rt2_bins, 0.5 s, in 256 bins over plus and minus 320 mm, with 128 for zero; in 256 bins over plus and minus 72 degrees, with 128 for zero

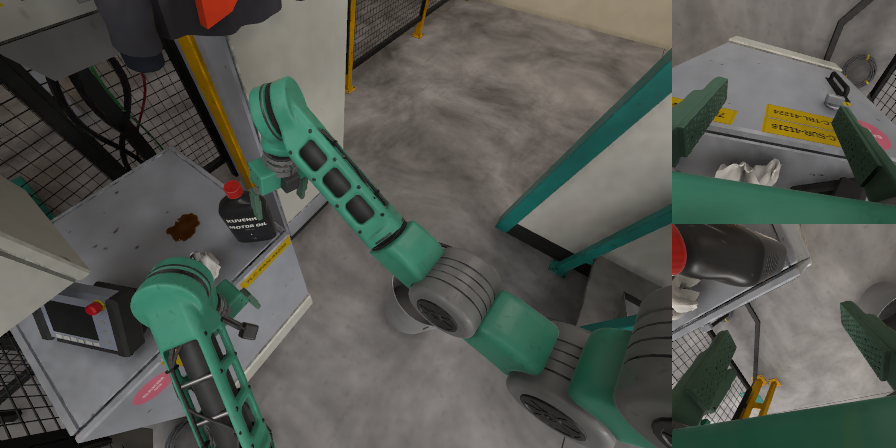R 561 -247 1050, 14 13 -98, -21 -97 -15, 104. L 476 5 944, 0 0 -100, 0 100 0, 104. Base. Head -52 59. Camera 242 -53 1537, 32 -40 -86, -78 -62 0

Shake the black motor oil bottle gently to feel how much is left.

0 150 136 140 117 119 193 0 128 128 128 128 128 128 0 128 128 128 128 128
